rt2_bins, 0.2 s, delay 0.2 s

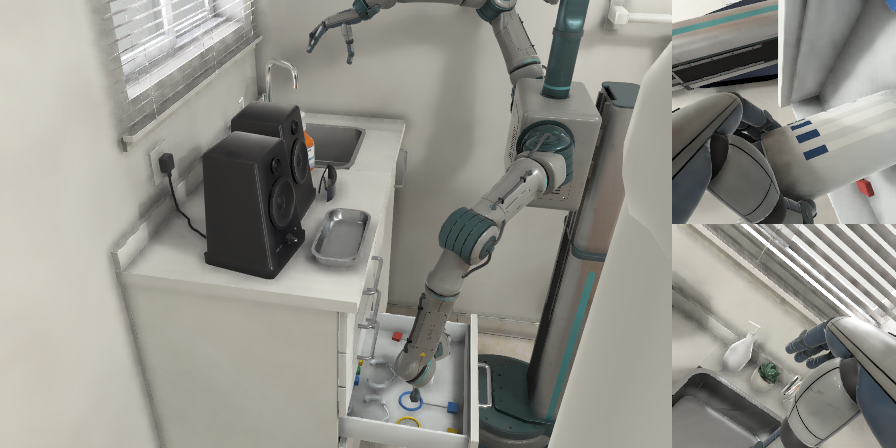R 632 -154 728, 20 8 -98, 98 4 20, 93, tips 15 -10 122, 21 103 119, 4 105 123, -13 105 119, -28 102 98. L 291 285 127, 43 -76 -49, 88 48 2, 64, tips 16 -9 123, 21 -90 123, 4 -86 123, -12 -98 122, -28 -97 101. Camera 290 1390 1161, 17 -83 -53, -98 -21 0

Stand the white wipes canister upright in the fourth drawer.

0 128 128 128 128 128 128 0 128 128 128 128 128 128 128 128 128 128 128 128 128 128 128 128 128 128 128 128 128 0 128 139 127 128 118 125 128 117 127 128 124 127 128 127 127
